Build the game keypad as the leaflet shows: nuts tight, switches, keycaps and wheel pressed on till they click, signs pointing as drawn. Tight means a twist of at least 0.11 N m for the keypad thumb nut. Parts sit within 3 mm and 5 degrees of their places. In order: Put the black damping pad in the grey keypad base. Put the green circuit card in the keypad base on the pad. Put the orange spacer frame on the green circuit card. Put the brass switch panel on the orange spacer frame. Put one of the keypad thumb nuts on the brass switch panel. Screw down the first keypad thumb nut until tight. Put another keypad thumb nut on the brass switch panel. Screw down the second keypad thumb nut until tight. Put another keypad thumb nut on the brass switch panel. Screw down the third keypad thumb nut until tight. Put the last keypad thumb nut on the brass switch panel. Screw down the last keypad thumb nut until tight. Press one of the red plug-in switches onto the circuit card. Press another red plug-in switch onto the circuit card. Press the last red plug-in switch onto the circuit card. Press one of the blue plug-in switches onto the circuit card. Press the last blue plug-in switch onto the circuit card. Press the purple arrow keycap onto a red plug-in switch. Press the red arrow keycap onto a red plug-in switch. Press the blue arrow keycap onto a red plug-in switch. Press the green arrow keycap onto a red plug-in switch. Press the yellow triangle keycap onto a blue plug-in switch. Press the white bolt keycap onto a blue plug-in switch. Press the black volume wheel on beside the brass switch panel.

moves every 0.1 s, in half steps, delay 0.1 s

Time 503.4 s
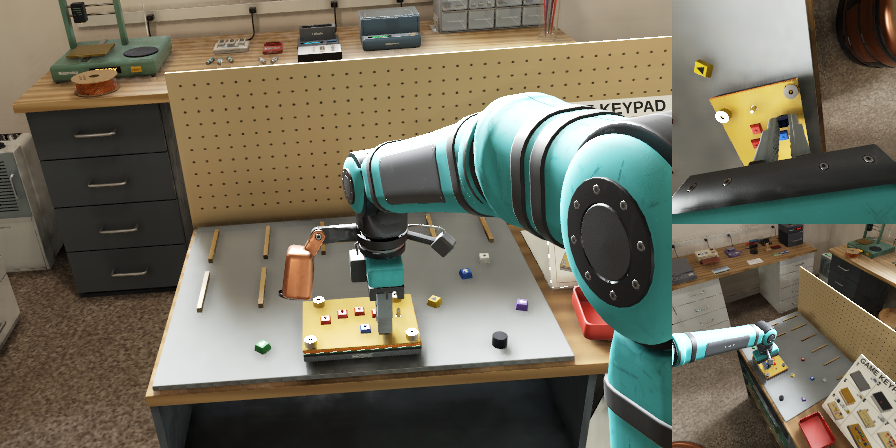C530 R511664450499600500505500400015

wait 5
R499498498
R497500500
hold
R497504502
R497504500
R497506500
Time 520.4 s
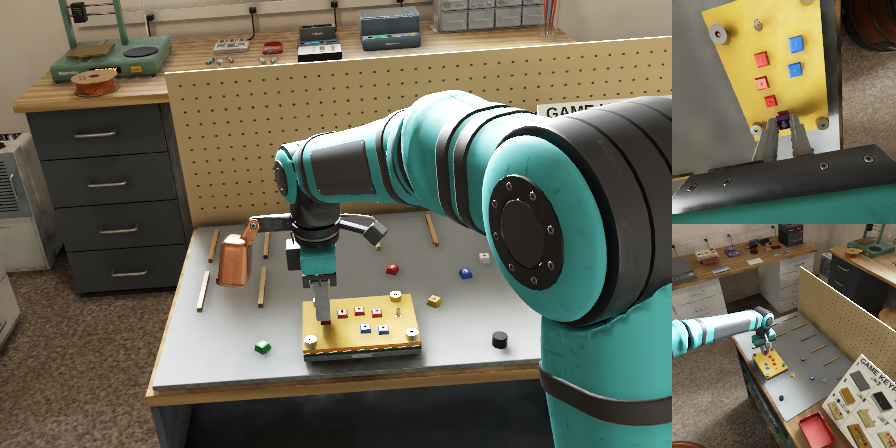C530 R489663458500600500505500400017

R502498499
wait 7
R500498497500500500490
hold
hold
R500500497
hold
R500502497
R502502499
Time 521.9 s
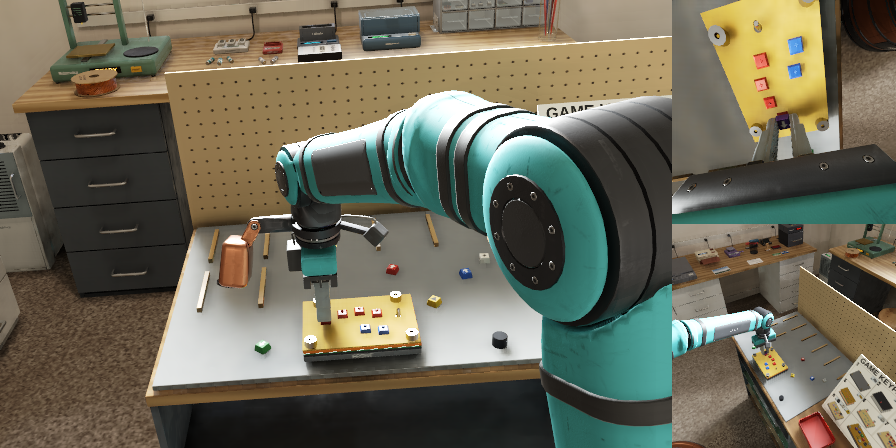C530 R489663458500600500505500400017

R502504499
hold
hold
hold
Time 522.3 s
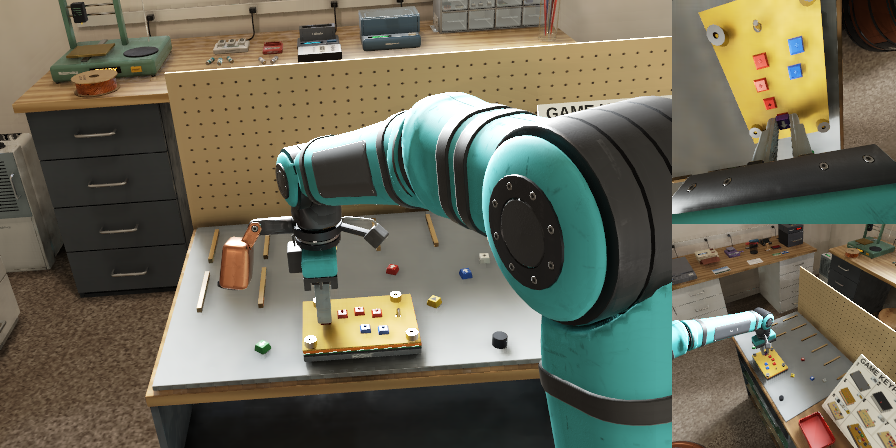C530 R489664458500600500505500400017

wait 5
R502500499
R502502499
R502504499
R500506500
R502510499
hold
hold
R502510499
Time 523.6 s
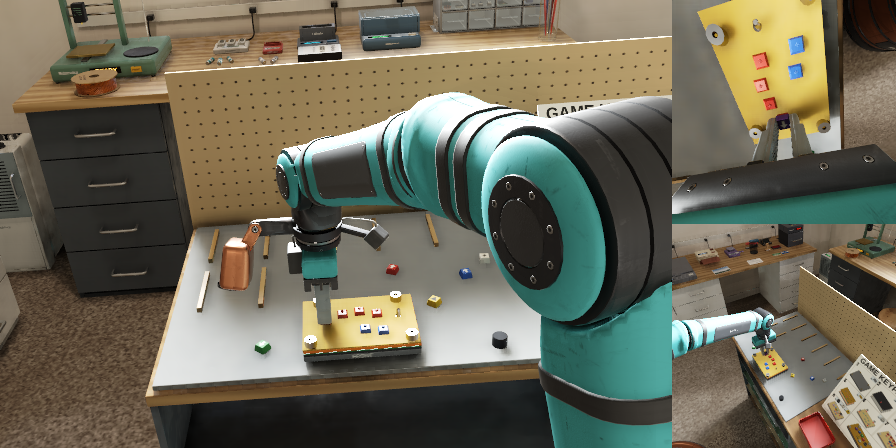C530 R489664458500600500505500400017

hold
hold
hold
hold
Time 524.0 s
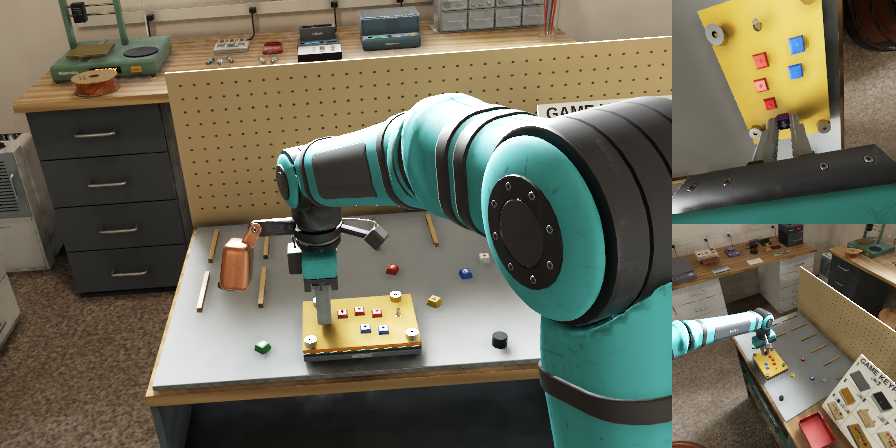C530 R489664458500600500505500400017

hold
hold
hold
R502508499500500500509
hold
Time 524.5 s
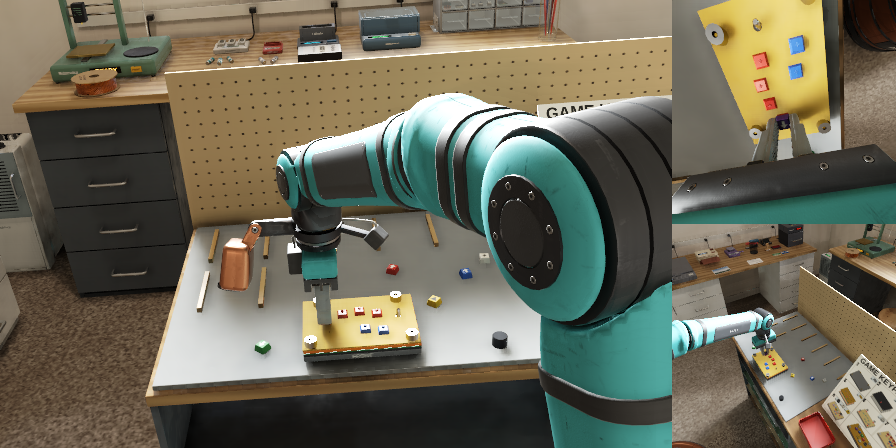C530 R489665458499600500505500400018

R500506497500500500509
R500500497500500500509
R500498497
R500496497
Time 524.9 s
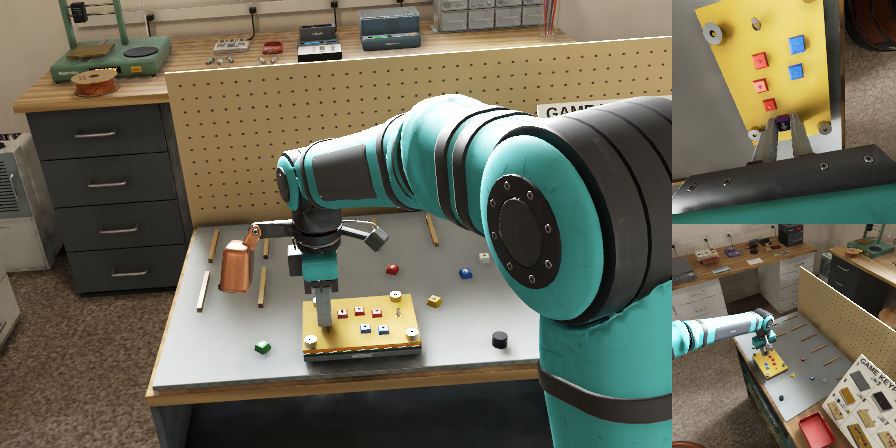C530 R489665458499600500505500400018

R500494497
hold
R500490497
R500488497
hold
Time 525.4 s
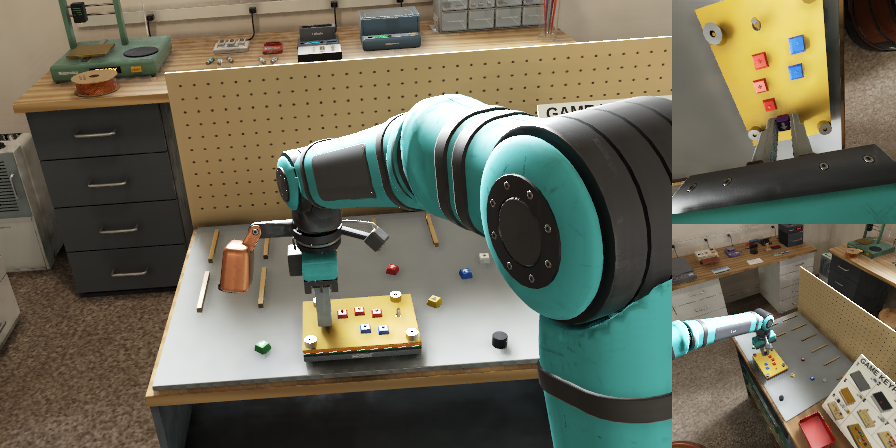C530 R489665458500600500505500400018

R500488497
R500494500
hold
hold
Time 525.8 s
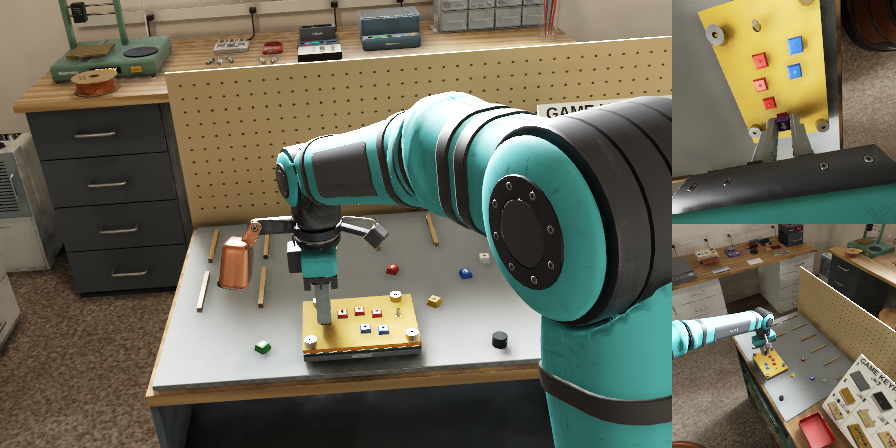C530 R489664458500600500505500400018

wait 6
R500498497502500499490
hold
hold
hold
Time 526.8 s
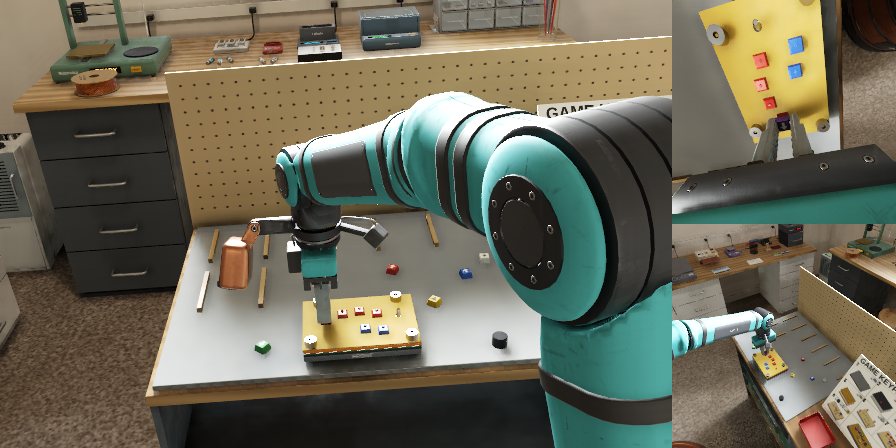C530 R489664458500600500505500400017

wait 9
R500498500
R503500500
hold
R503502500
R502502499
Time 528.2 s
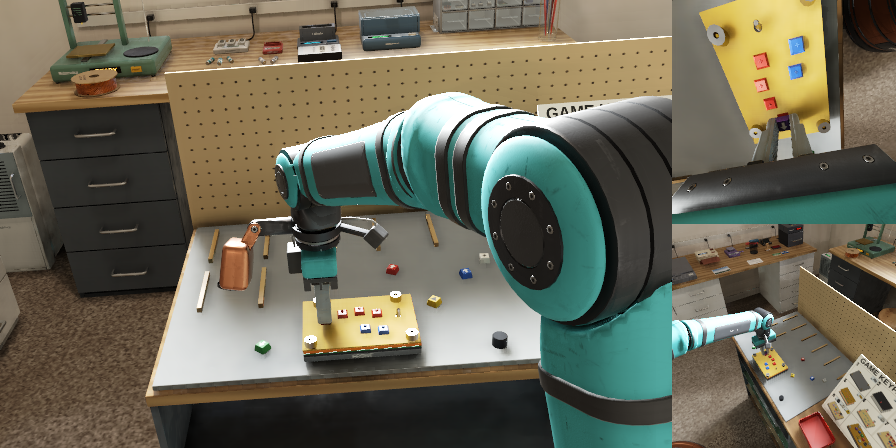C530 R489664458500600500505500400017

R502504499
R500504497
R500506497
R499506498
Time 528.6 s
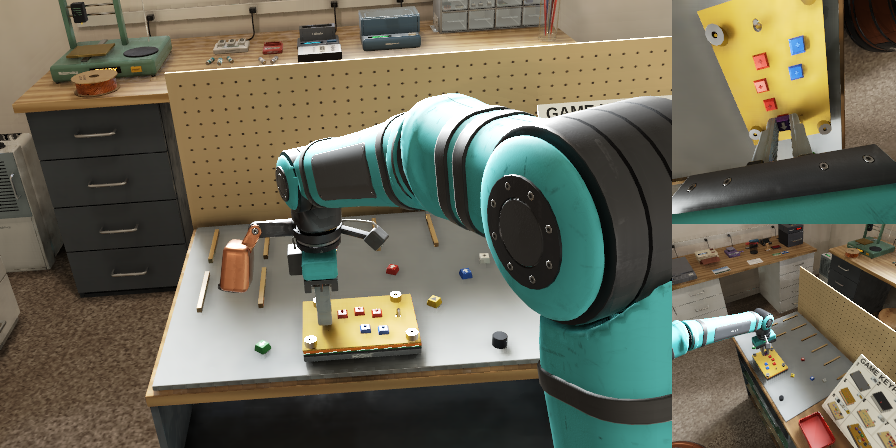C530 R489665458500600500505500400017

R499508498
R499510498
R500510500
R502510499
hold
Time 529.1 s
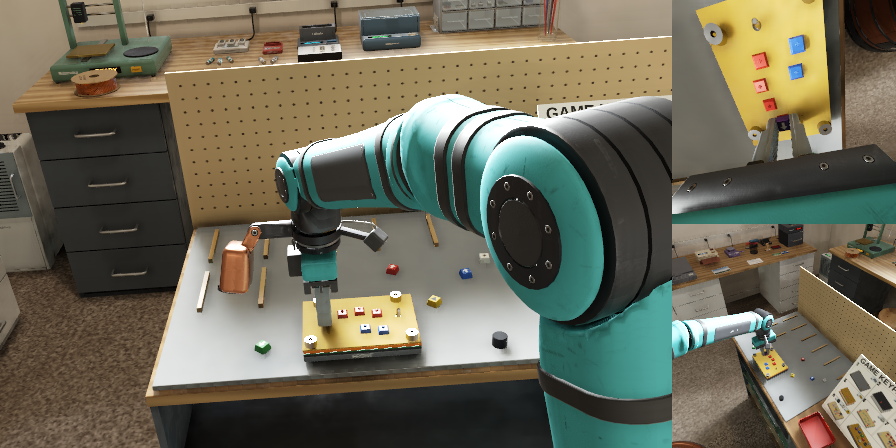C530 R489665458500600500505500400017

hold
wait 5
R502508499500500500509
hold
R502508499500500500509
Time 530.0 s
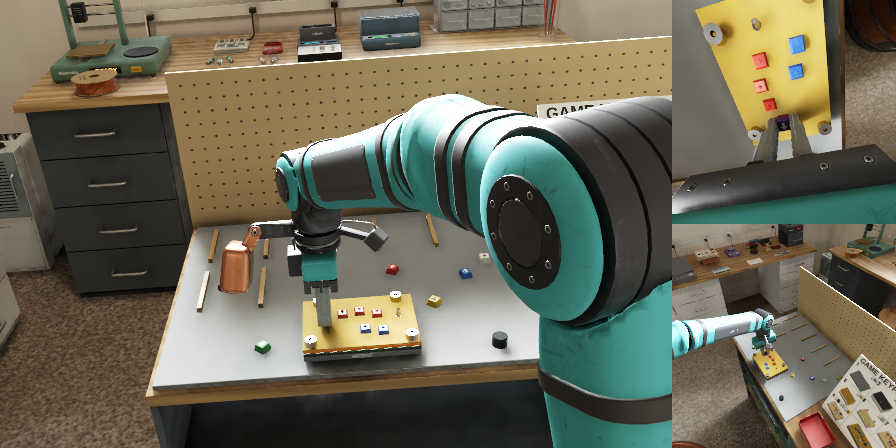C530 R489666458500600500505500400018

R502502499500500500509
R502498499
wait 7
R502496499
R503494498
R503492498
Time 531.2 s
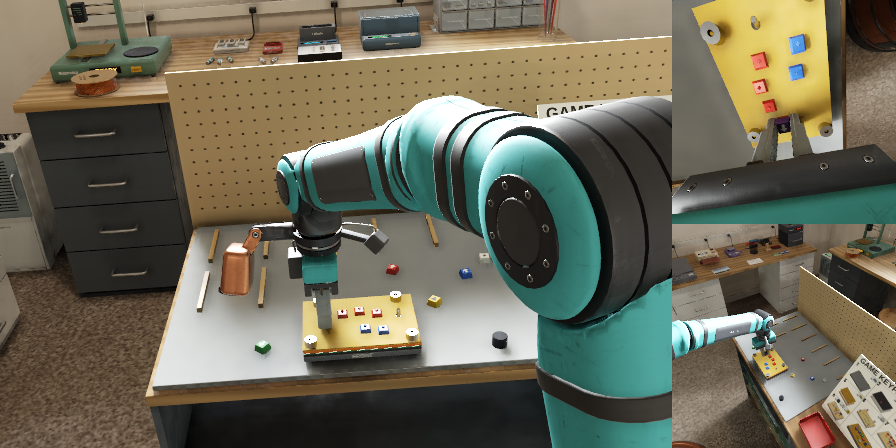C530 R489666458500600500505500400018

hold
R500492497
hold
R500494497
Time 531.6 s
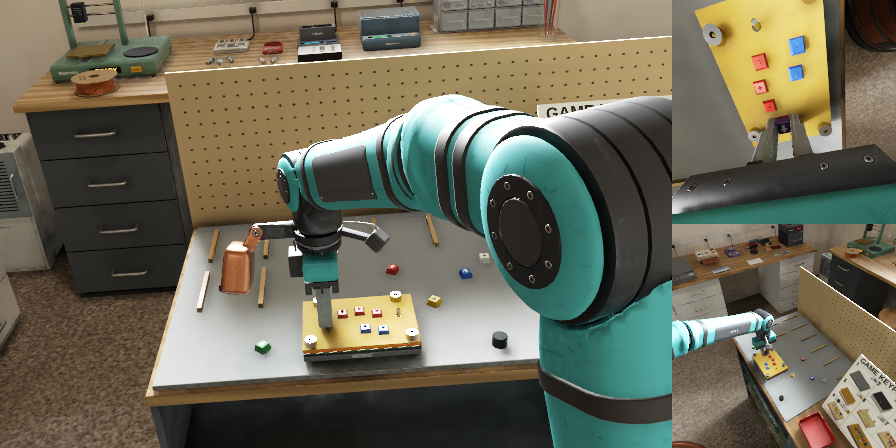C530 R489665458500600500505500400018

hold
R500496500
hold
hold
hold
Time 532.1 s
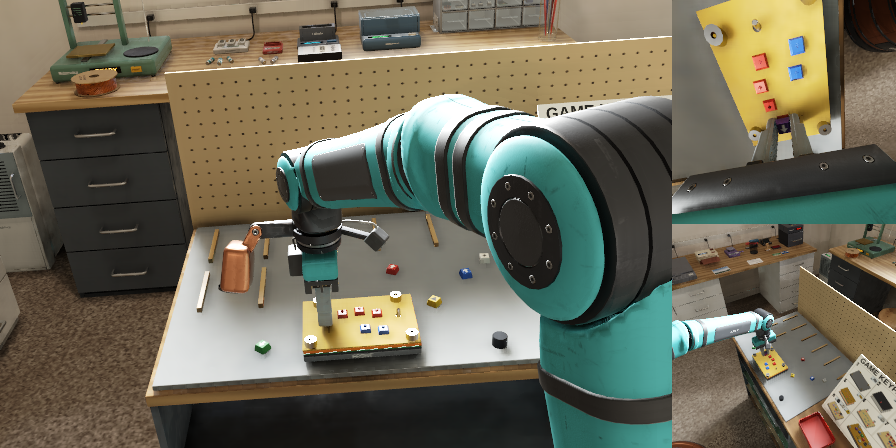C530 R489665458500600500505500400018

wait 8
R502500499
hold
R502502499
hold
hold
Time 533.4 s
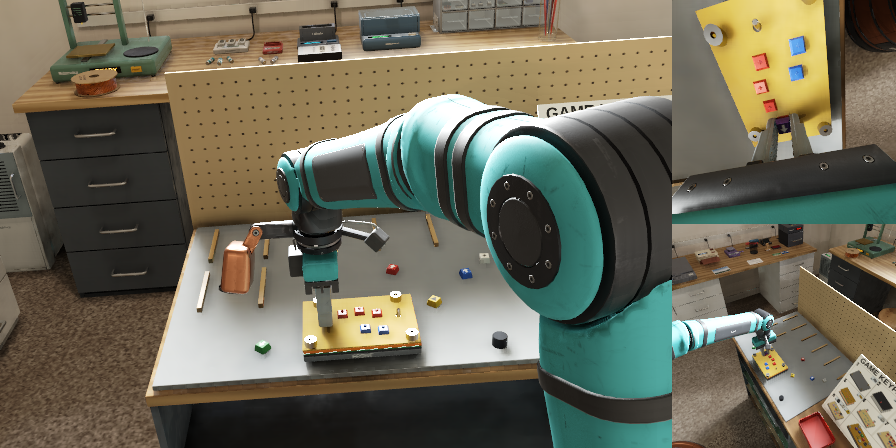C530 R489666458500600500505500400018

R500498497500500500514
R500498497500500500507
hold
hold
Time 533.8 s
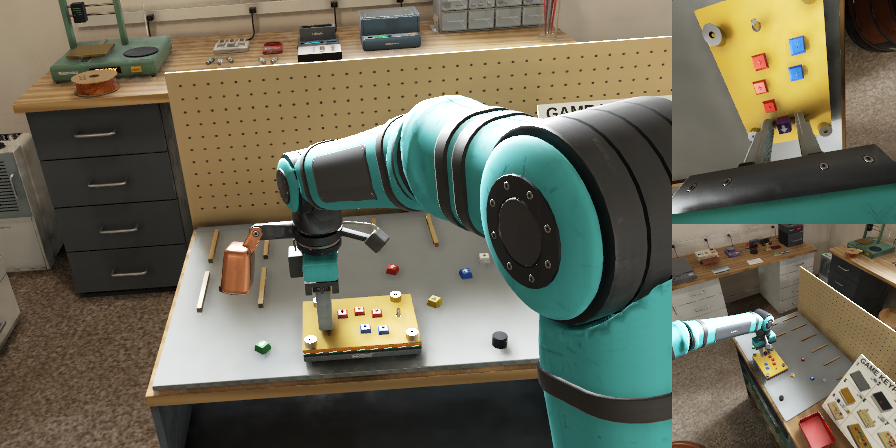C530 R489666458500600500505500400025

hold
R502492499
R502488499
R502482499
R500480497
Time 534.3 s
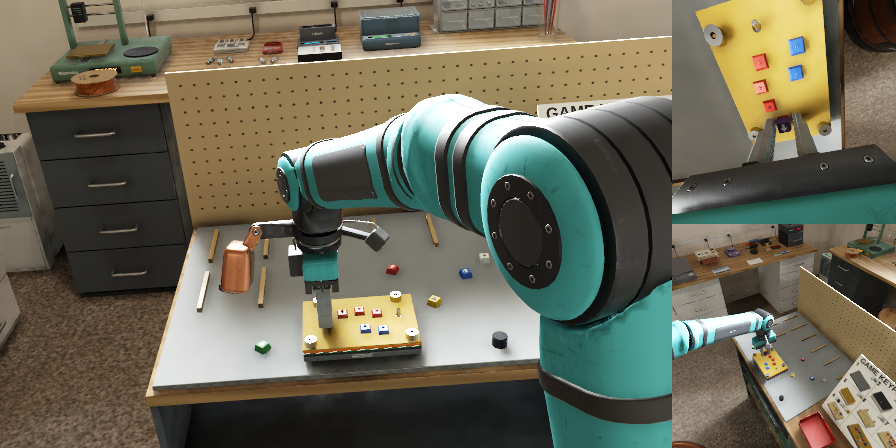C530 R489665458500600500505500400025

R500478497
R499478498
R499482498
R499486498
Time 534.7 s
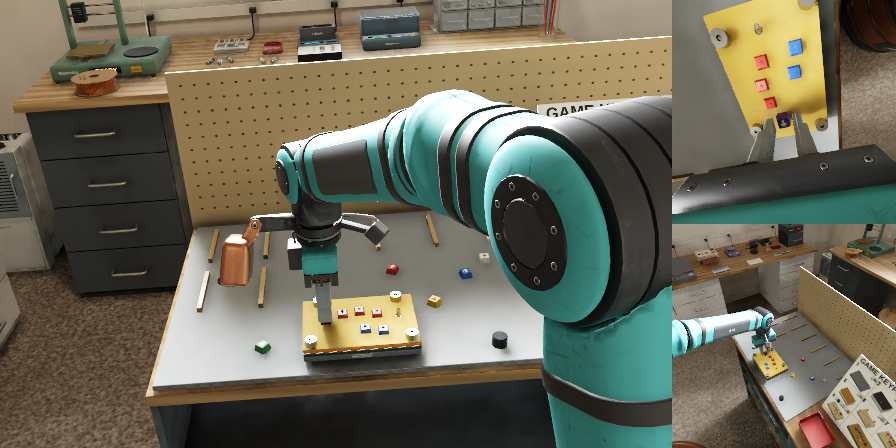C530 R489662458500600500505500400025

R500490497
hold
hold
hold
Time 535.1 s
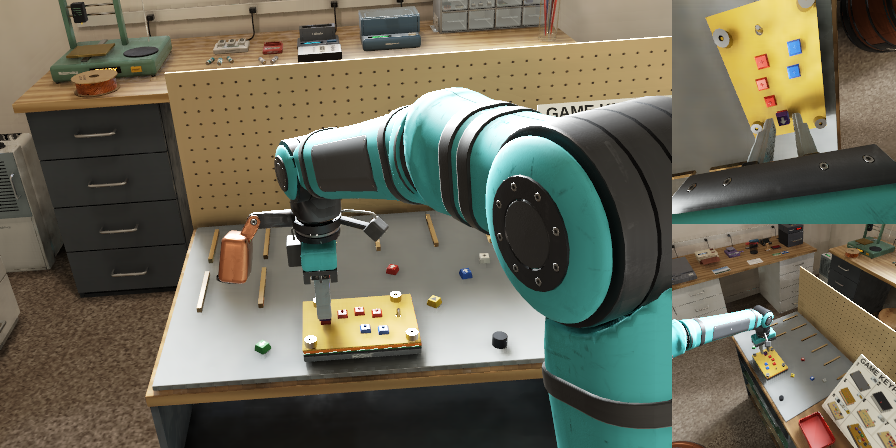C530 R489661458500600500505500400025

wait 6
R502498499500500500493
hold
R502498499500500500493
hold
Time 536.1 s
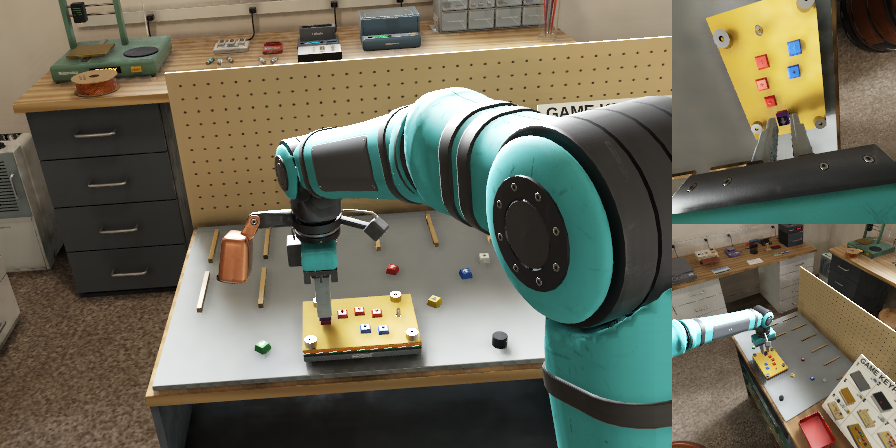C530 R489661458500600500505500400011

R499496498500500500496
hold
R499496498500500500497
R502498499
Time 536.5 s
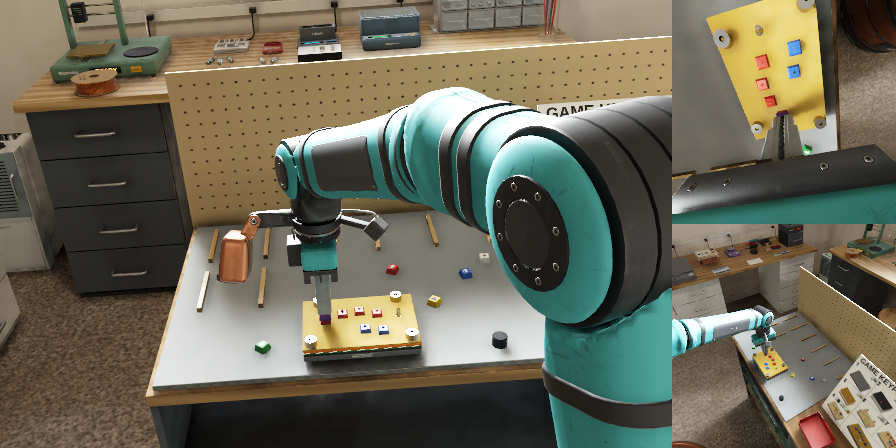C530 R489661458500600500505500400000

hold
R500500500
R500502500
R500504500
R502504499
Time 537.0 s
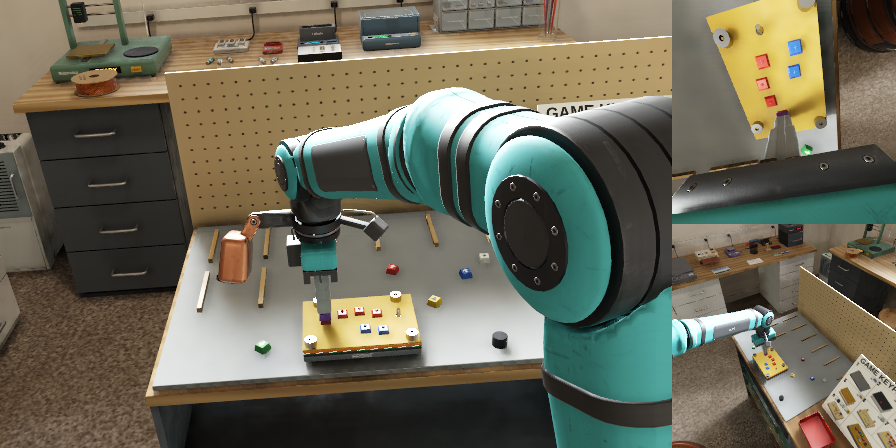C530 R489661458500600500505500400000

R502506499
R502506499
R502508499
R500510500
R499512498
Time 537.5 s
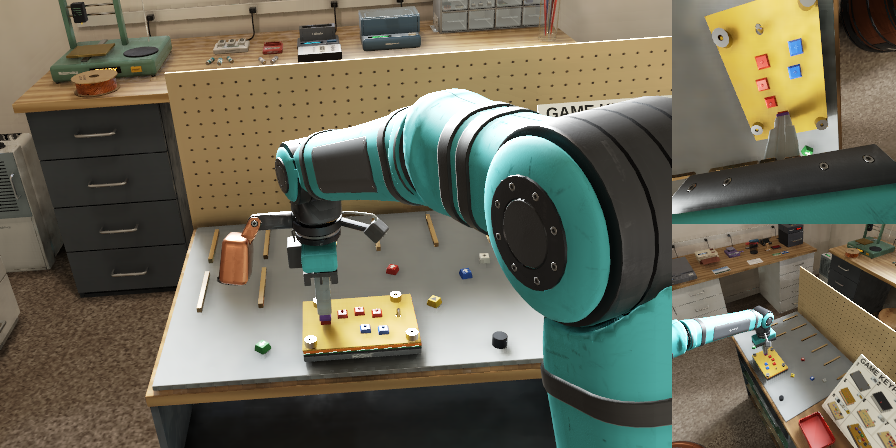C530 R489662458500600500505500400000

R499514498
hold
hold
hold
hold
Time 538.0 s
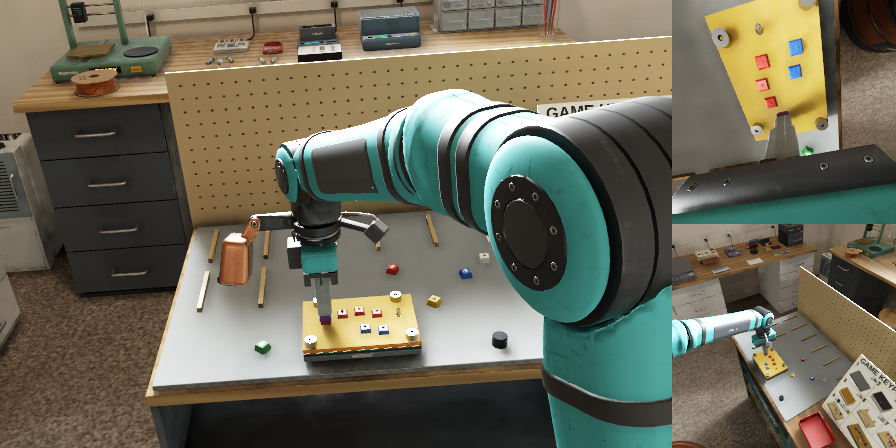C530 R489662458500600500505500400000

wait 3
R499508498
R499504498
R500500500
R500496500
R500490500
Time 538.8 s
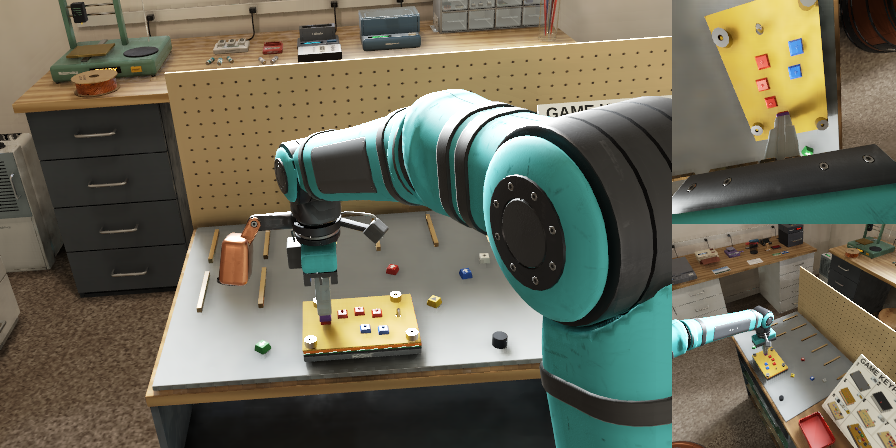C530 R489662458500600500505500400000

R502484499501500502500
R502478499
R502478499
hold
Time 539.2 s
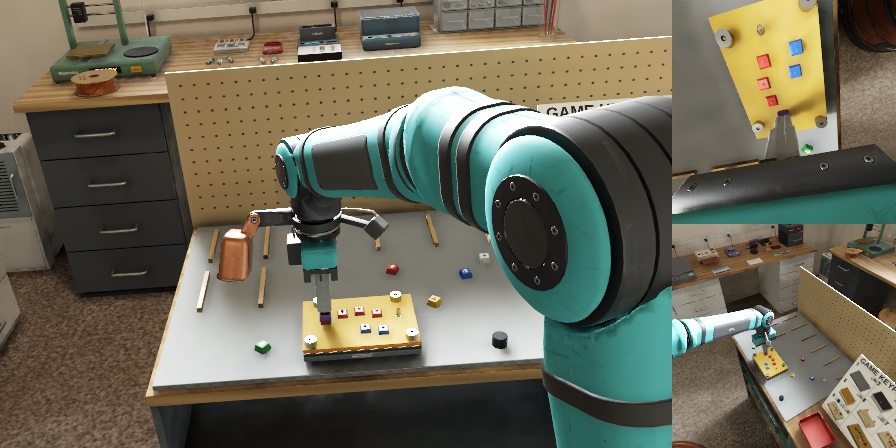C530 R489660458500600500505500400000

R500490500
hold
R500496497
hold
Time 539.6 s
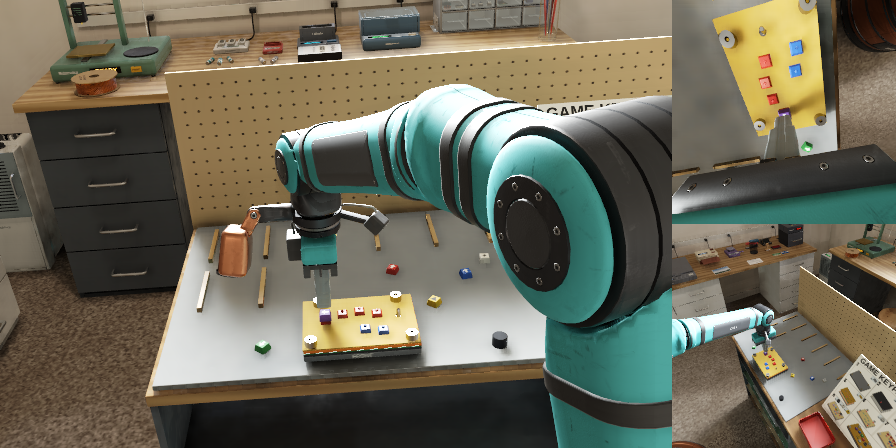C530 R489659458500600500505500400000

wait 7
R502494499500494500529
R500492500500486500500
R505490504500478500500
R511492512500470500500
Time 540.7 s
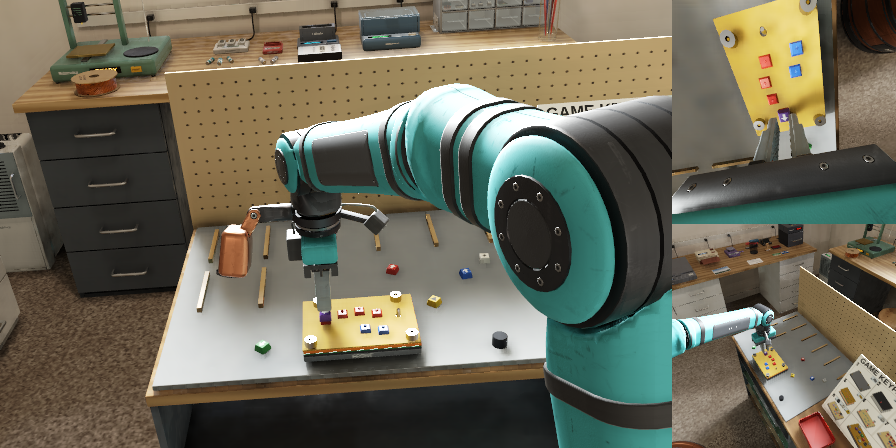C530 R489659458500600500508500400029

R521496527500464500500
R530498542500460500500
R539500558500458500500
R547500570500458500500
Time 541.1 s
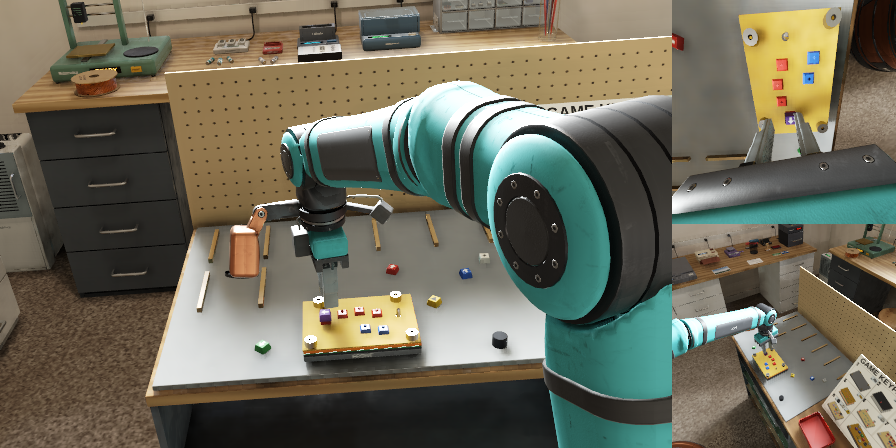C530 R492658462500600500527500404029

R557502577500458500500
R562502584502456499500
R564504590502456499500
R559502593502456499500
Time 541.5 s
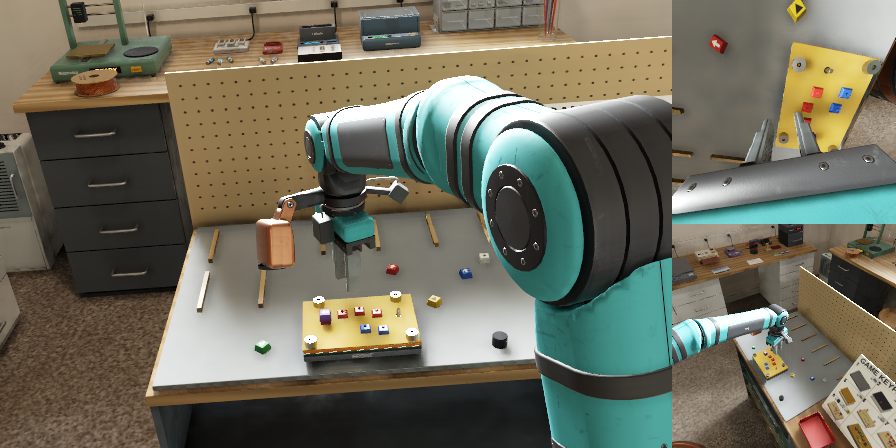C530 R501659474499600500548500412029

R556506590500458500500
R554506584500458500500
R552508573502458499500
R547506563502458499500
